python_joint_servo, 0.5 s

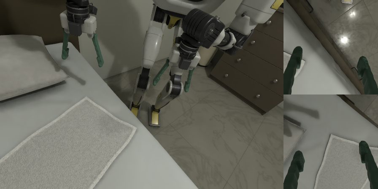R joints 93 65 -95 128 -72 -28 149, 347 -377 213, 0 0 -100, 0 100 0, 124. L joints 34 -3 -49 107 2 -111 47, 355 -9 182, 0 0 -100, 0 100 0, 124. Torso joints 402. Camera 819 -175 562, -70 9 -71, -8 98 20
right.servo_j([1.630, 1.136, -1.660, 2.239, -1.261, -0.481, 2.606])
right.gripper.move(0.124)
left.servo_j([0.598, -0.048, -0.855, 1.870, 0.031, -1.943, 0.827])
left.gripper.move(0.124)
torso.move(0.402)

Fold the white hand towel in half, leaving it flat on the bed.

right.servo_j([1.550, 1.148, -1.674, 2.255, -1.147, -0.645, 2.615])
right.gripper.move(0.078)
left.servo_j([0.654, 0.002, -0.971, 1.845, 0.000, -1.844, 0.913])
left.gripper.move(0.077)
